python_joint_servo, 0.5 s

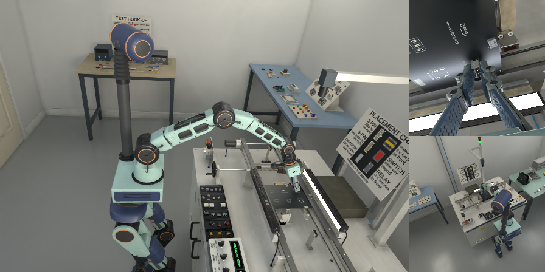R joints -1 55 -1 66 1 34 0, 781 2 128, 42 0 -91, 0 100 0, 12. Torso joints 378. Base. Camera 118 -1007 1066, 13 84 -53, 99 -10 9
arm.servo_j([-0.010, 0.959, -0.013, 1.150, 0.011, 0.596, -0.001])
arm.gripper.move(0.012)
torso.move(0.378)
base.move(0.000, 0.000, 0.000)

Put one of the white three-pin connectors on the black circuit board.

arm.servo_j([-0.011, 0.964, -0.013, 1.151, 0.011, 0.589, -0.001])
arm.gripper.move(0.008)
